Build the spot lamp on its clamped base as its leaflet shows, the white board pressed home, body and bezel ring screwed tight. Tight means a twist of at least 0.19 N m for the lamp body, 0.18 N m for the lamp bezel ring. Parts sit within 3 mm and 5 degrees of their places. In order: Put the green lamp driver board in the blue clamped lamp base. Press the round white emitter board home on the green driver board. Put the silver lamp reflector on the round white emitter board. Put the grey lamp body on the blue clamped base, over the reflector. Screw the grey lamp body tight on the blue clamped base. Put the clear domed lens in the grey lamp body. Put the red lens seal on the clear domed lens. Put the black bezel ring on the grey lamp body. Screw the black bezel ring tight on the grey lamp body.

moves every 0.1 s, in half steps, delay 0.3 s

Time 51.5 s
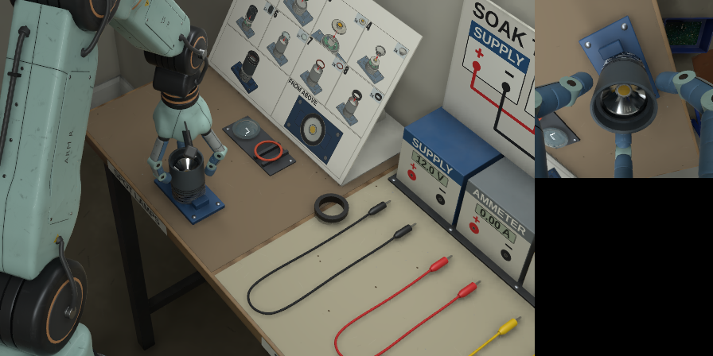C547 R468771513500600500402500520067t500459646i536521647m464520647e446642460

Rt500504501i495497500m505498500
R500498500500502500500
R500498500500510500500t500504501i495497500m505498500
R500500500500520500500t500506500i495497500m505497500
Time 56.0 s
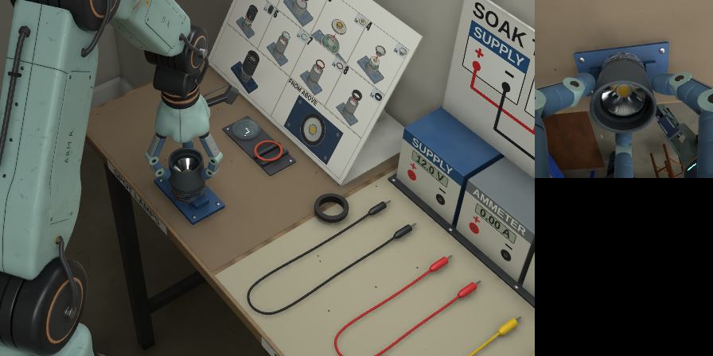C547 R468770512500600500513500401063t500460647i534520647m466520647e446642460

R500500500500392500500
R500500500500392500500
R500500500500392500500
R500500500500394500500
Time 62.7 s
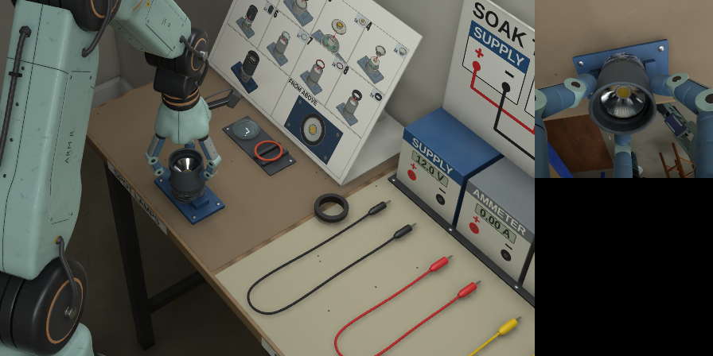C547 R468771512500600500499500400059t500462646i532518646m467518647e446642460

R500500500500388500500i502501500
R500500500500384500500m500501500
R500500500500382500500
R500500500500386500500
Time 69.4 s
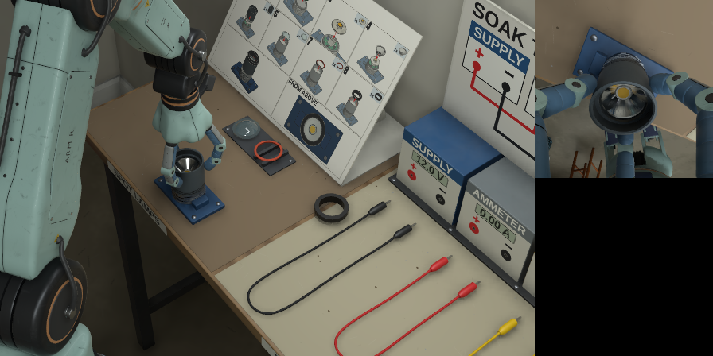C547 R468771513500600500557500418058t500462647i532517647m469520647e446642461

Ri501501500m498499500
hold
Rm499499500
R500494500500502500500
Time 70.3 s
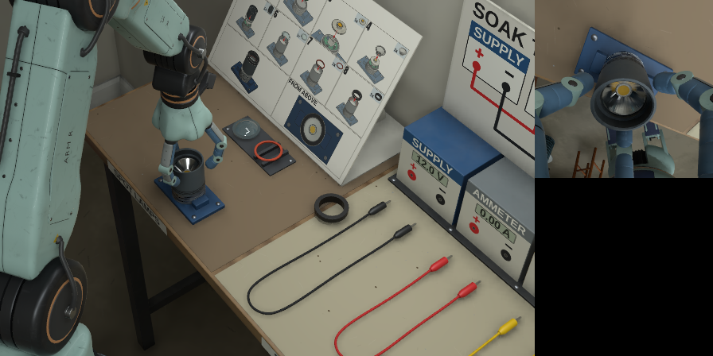C547 R468769512500600500555500416064t500460647i534519646m465520647e445641458

R563522601499514502500
R568536606500514500500
R562538596501514498500
R552538581501512498500
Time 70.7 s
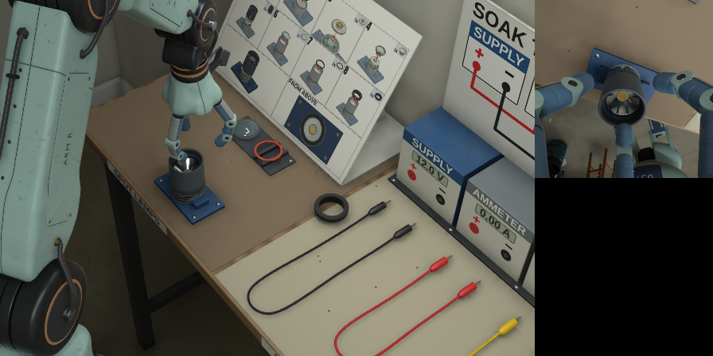C547 R475763524500600500546500411064t500460647i534519646m465520647e450647465

R542536566502510499500
R532534550502508499500
R522528533502506501500
R511522520
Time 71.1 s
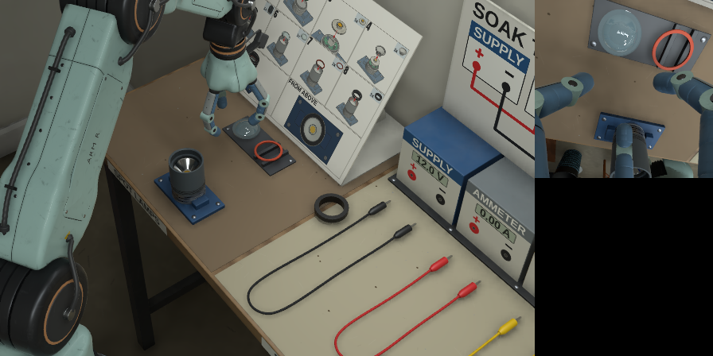C547 R488771544500600499537499407064t500460647i534519646m465520647e458664479

R504514509
hold
hold
hold
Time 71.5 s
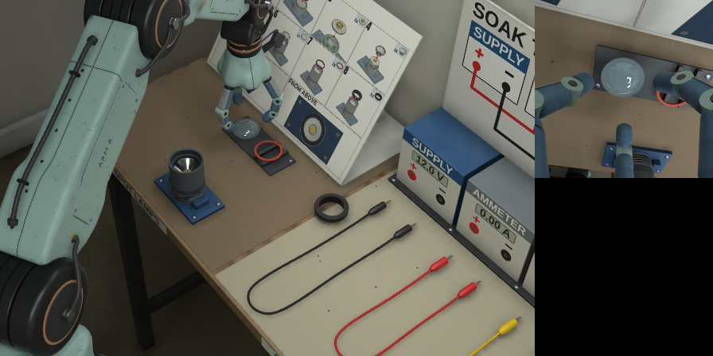C547 R492777550499600499533500406064t500460647i534519646m465520647e460671483

R501512502
R503524503
R503528503
R501526502
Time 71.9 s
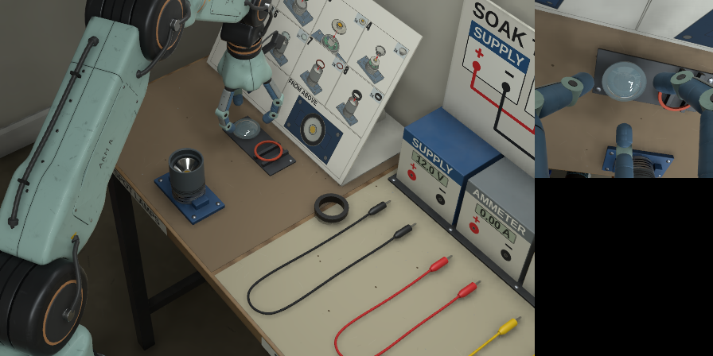C547 R492778551500600500534500406064t500460647i534519646m465520647e460672483

R500520500
R500516500
R500512500
R500508500
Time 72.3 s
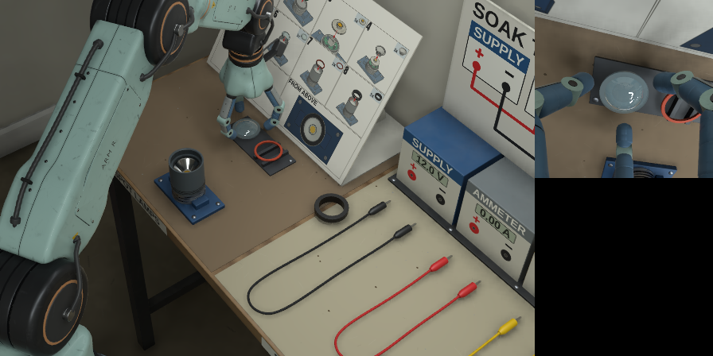C547 R492783551500600500534500406064t500460647i534519646m465520647e461675484

hold
hold
hold
Rt500510500i496498500m509495500
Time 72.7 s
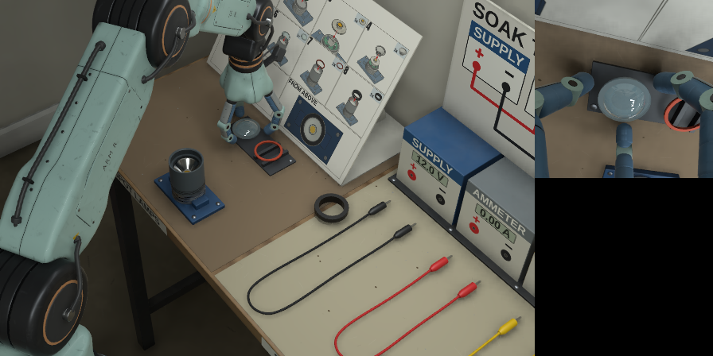C547 R492786551500600500534500406064t500460647i534519646m465520647e461676485

hold
Rt500505500i496498500m504497500
Rt500503500i496498500m503498500
Ri496498500
Rt500501500i499500500m501499500
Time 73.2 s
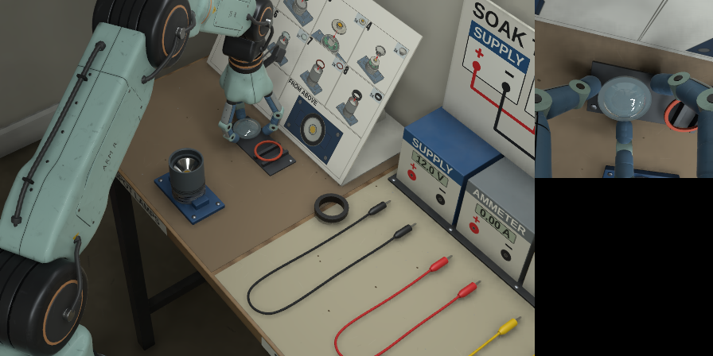C547 R492786551500600500534500406050t500468647i531518646m472516647e461676485

Rt500502499i498499499m503498499
hold
hold
R500496500
R500490500
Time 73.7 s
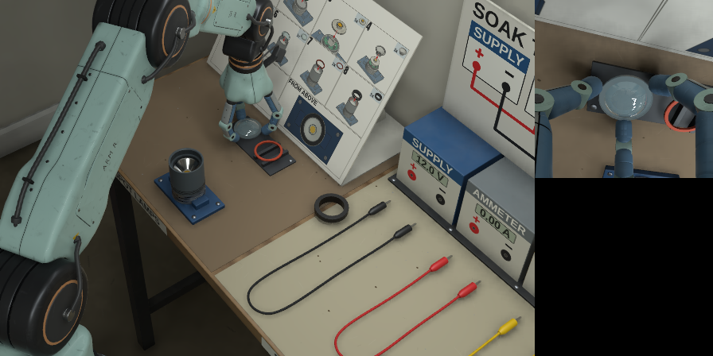C547 R492786551500600500534500406049t500469646i530517646m472516647e461676485

R500484500m503499499
R500480500i498498500
R500474500
R500478500
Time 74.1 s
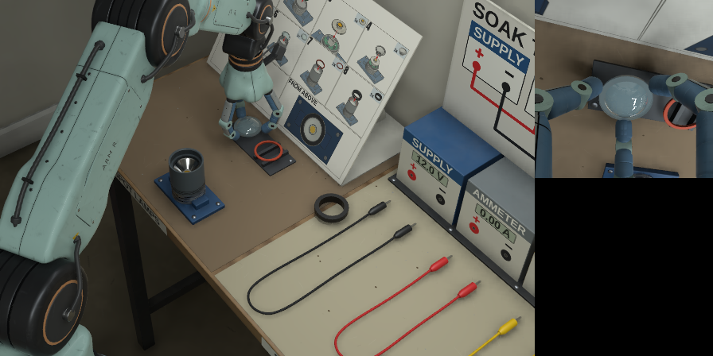C547 R492784551500600500534500406049t500469646i530517646m473516647e461675484

hold
hold
R500500500
hold
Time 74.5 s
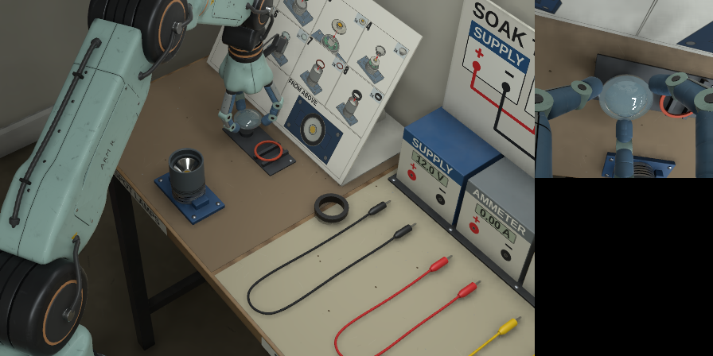C547 R492780551500600500534500406049t500469646i531517647m473516646e461673483

R500492500
R499478498
R493460488
R483442472
R473442457
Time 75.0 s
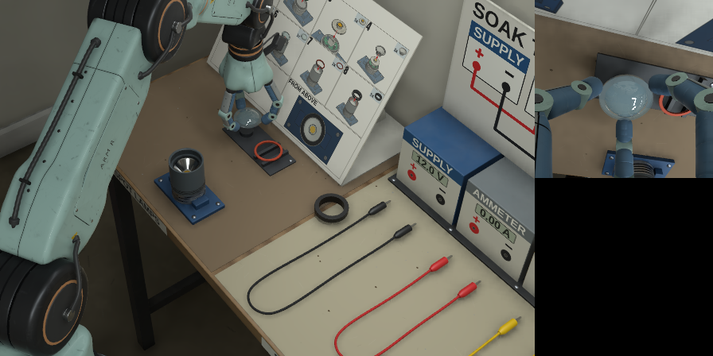C547 R492777551500600500534500406049t500469646i531517647m473516646e460672483

R462450444i496499499m501499500
R458466436
R456476434
R453482431498500499500
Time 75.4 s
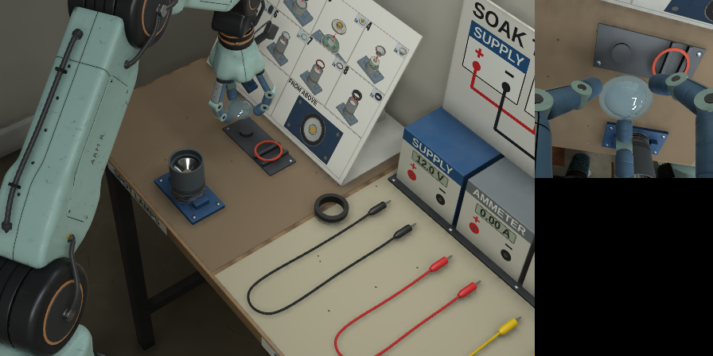C547 R487766542500600501534501406049t500469646i530517647m473516646e455658474

R452484428
R453488429
R457492432
R462496442
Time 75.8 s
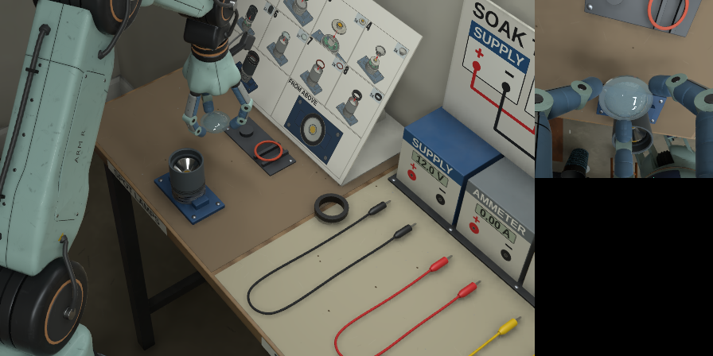C547 R476761527501600500534500406049t500469646i530518647m472516647e449645464

R473504457
R483508472
R491510487
hold
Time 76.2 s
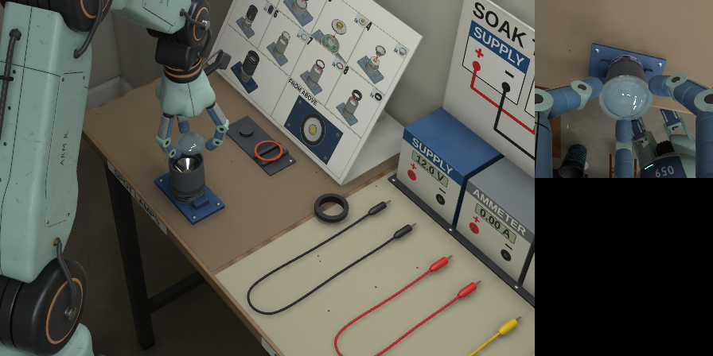C547 R468761514501600500534500406049t500469646i530518647m472516647e444638455

hold
hold
R501506502
R501512502t500501500i498498499m503499499
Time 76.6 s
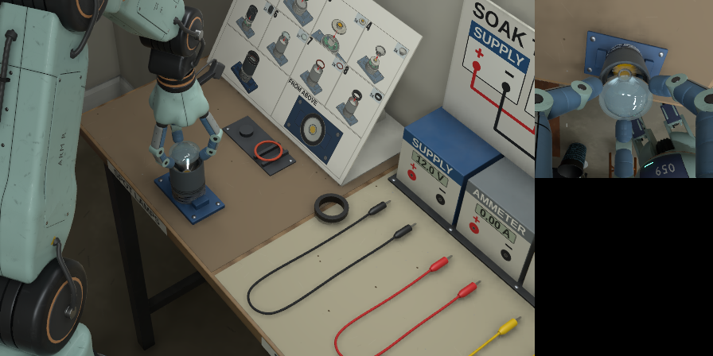C547 R467762512500600500534500406049t500469646i530518647m472516647e444638455

R501512502
R500510500
R500508500
R500508500
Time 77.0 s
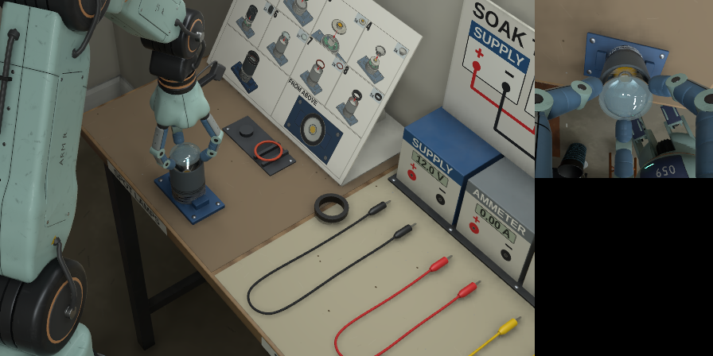C547 R467764513500600500534500406049t500468647i530517646m473516647e444639456

R500506500
R500504500
hold
hold
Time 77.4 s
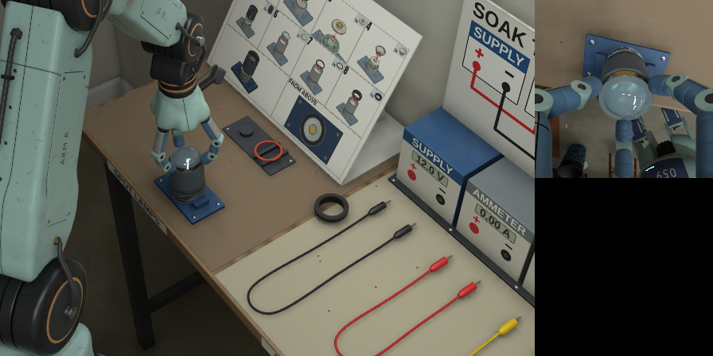C547 R467765513500600500534500406049t500468647i530517646m473516647e445640457

hold
hold
R500498500
hold
R500502500
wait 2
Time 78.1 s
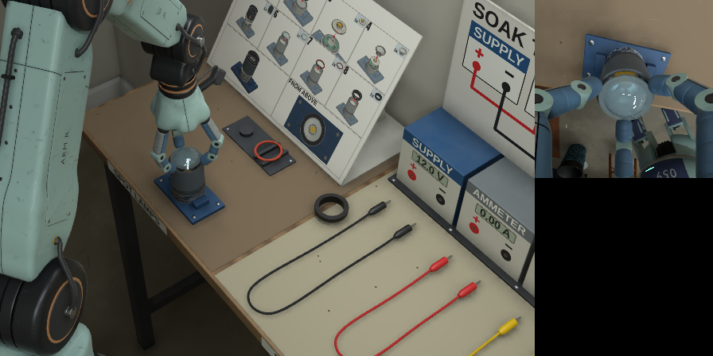C547 R467765513500600500534500406049t500468647i530517646m473516647e445640457

hold
R498498499
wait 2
R500502500
hold
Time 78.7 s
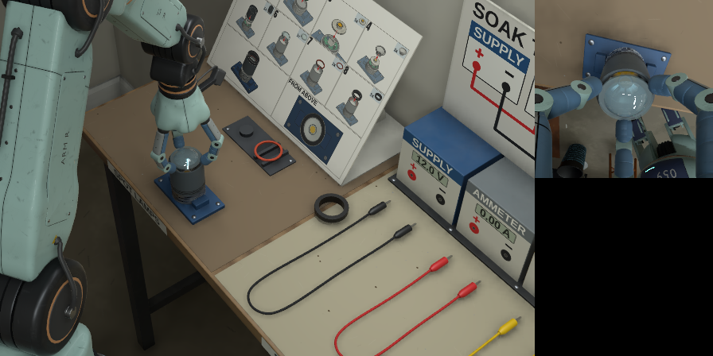C547 R467766513500600500533500406049t500468647i530517646m473516646e445640457

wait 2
Rt500501500i499499500m501500500
Rt500501500i499500500m501500500
Rt500498500i502501500m498501500
Rt500495500i504502500m496502500
Rt500492500i506504500m493504500
Ri503502500
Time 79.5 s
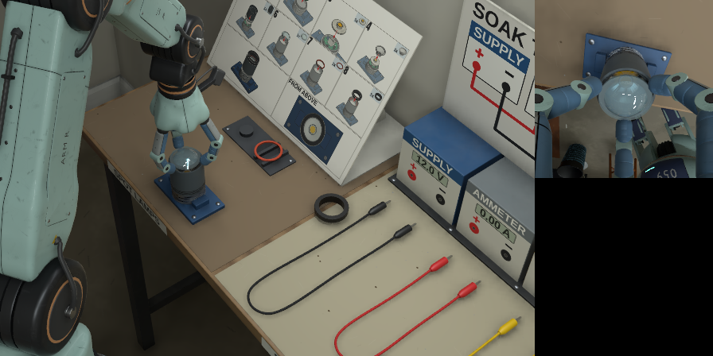C547 R467766513500600500534500406049t500468647i530517646m473516647e445640457

Rt500497500i501501500
Rm499501500
hold
hold
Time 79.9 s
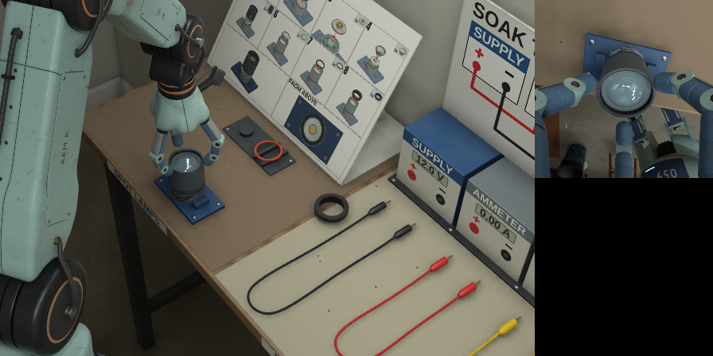C547 R467766513500600500534500406063t500461647i535520646m466519647e445640457

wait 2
R503490503500502500500
R510480507500506500500
R531484521500510500500
R552494535500512500500
R568502548500512500500
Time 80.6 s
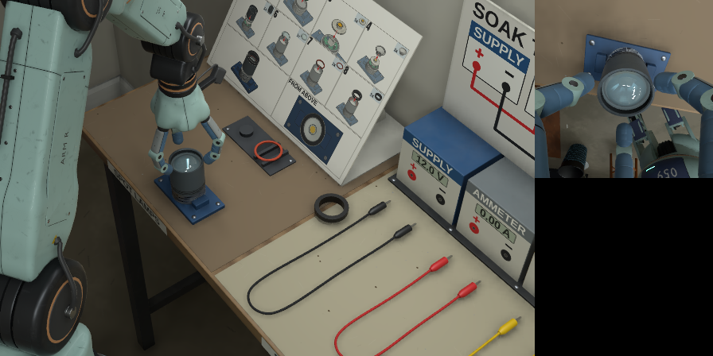C547 R468764513500600500531500405063t500460647i535520646m466520647e445639457

R577508553500512500500
R579514553500512500500
R577520551502512499500
R573530550502510499500
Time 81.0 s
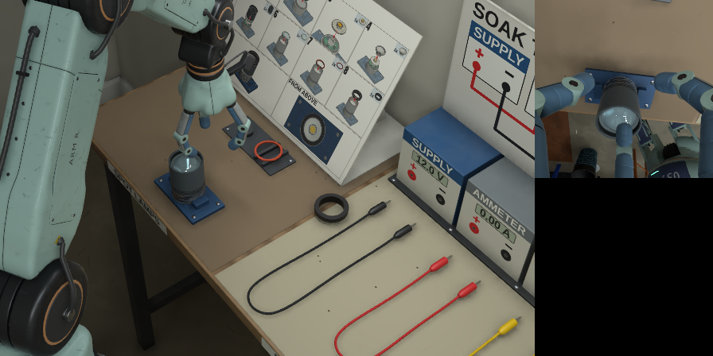C547 R482764523500600499523500403063t500460647i535520646m466520647e452646463

R567538544501510498500
R549542532501508498500
R528540518502506499500
R512534508
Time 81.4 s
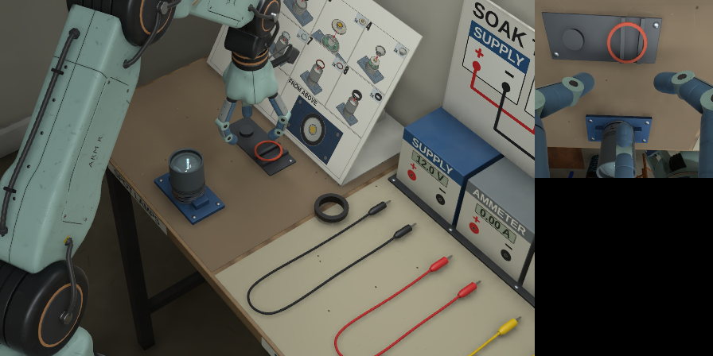C547 R498770534500600499514499401063t500460647i535520646m466520647e461658472

R505522504
R501510502500500500500
hold
R498502499
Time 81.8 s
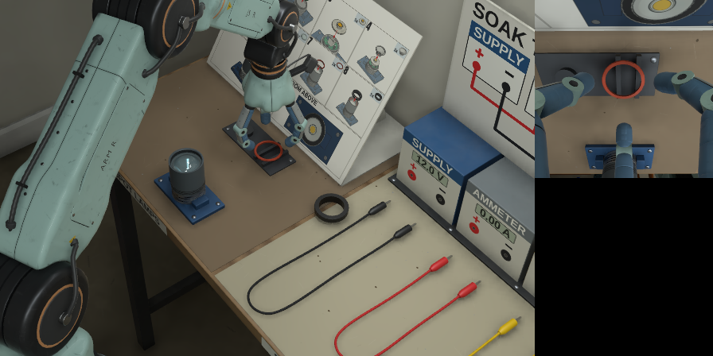C547 R503777536500600500512500401063t500460647i535520646m466520647e465665476

hold
R500502500500498500500
R500512500500484500500
R500522500500470500500
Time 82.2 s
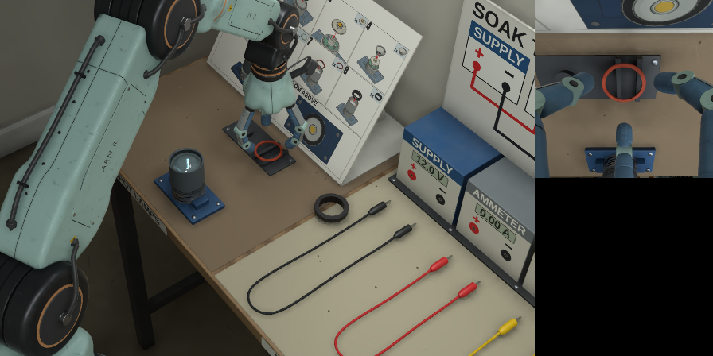C547 R502777536500600500512500401063t500460647i535520646m466520647e465665476

R499526502500476500500
R500524500
R498522499
R498516499
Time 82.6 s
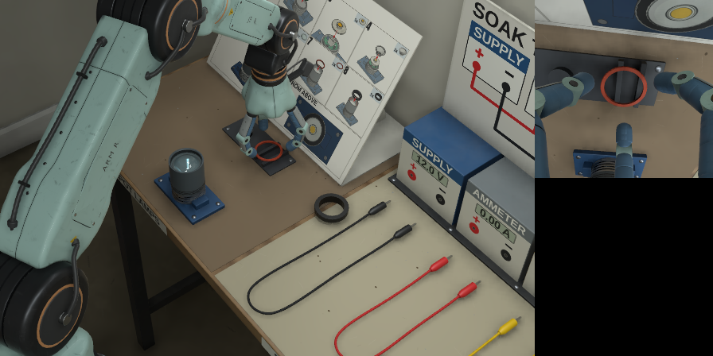C547 R502781537500600500526500404063t500460647i535520646m466520647e466667477

R500510500
R500508500
hold
hold
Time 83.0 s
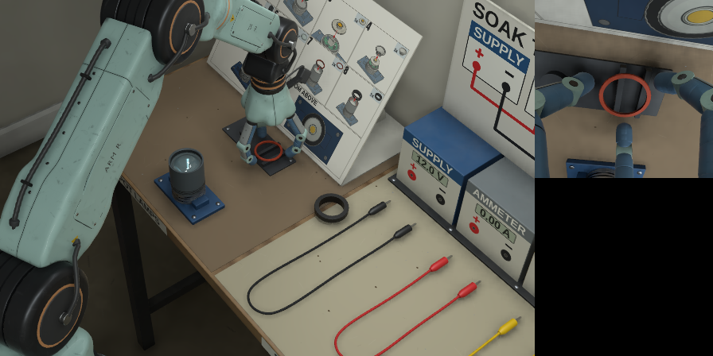C547 R502785537500600500527500404063t500460647i535520646m466520647e466669478

hold
Rt500505500i491495500m504497500
hold
Rt500505500i496498500m504497500
Rt500505500i501501500m505497500
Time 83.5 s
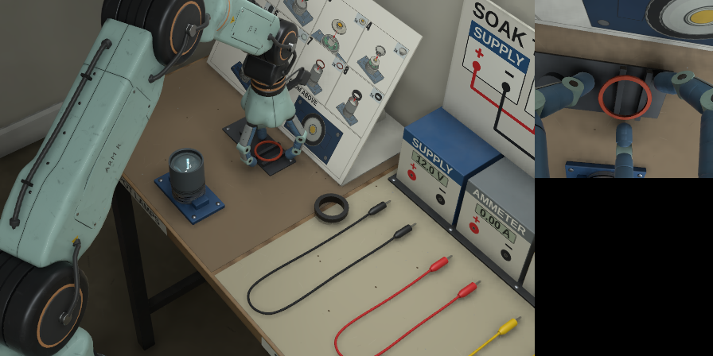C547 R502786537500600500527500404061t500461647i533519646m466520647e466669479

R500500500t500502500i499499500m502499500
Rt500501499i496497499m502499499
hold
Rt500502499i495497499m502499499
